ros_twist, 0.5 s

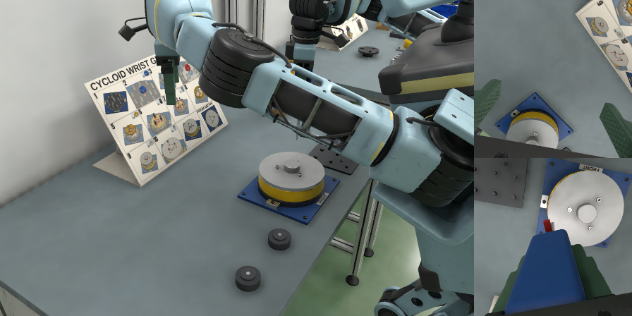R 414 -52 259, 1 1 -100, -40 92 0, 42. L 618 188 301, 0 -1 -100, 60 -80 0, 110. Base. Camera 12 855 688, 46 -70 -54, -84 -54 0

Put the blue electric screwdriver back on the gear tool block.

right_twist: {linear: {x: 0.107, y: -0.158, z: -0.004}, angular: {x: -0.01, y: 0.01, z: -0.20}}
right_gripper: {position: 0.032}
left_twist: {linear: {x: 0.000, y: 0.000, z: 0.000}, angular: {x: 0.00, y: 0.00, z: 0.00}}
left_gripper: {position: 0.110}
cmd_vel: {linear: {x: 0.000, y: 0.000}, angular: {z: 0.000}}
